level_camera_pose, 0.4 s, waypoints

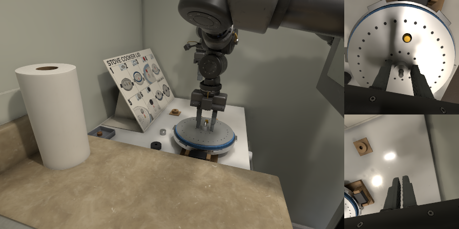R 144 231 917, 0 100 0, 38 0 92, 6. L 129 319 593, 0 100 0, 94 0 -34, 37. Base. Camera 391, 2 43 90, 100 -4 0
R536558479500600500538500592006 L532580398500600500594500466037 B500500500

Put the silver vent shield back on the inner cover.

R536558479500600500538500592008 L532577398500600500594500466037
